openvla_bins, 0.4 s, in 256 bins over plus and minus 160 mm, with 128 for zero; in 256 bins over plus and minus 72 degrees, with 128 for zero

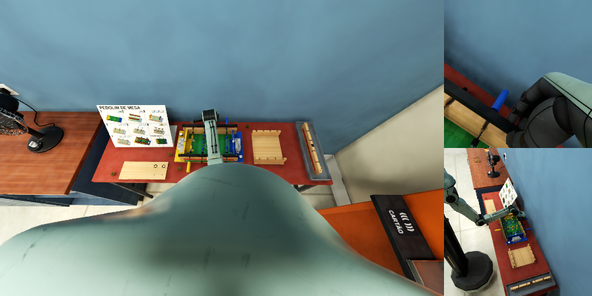R -84 -164 1017, -1 46 89, 1 -89 46, 11, tips 19 38 149, 31 68 150, 8 69 150, -14 52 67. Base. Head 10 62. Camera 944, 0 -47 -88

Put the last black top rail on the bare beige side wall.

127 128 128 128 128 129 0 128 128 128 128 128 128 128 128 128 128 128 128 128 128 128 128 128
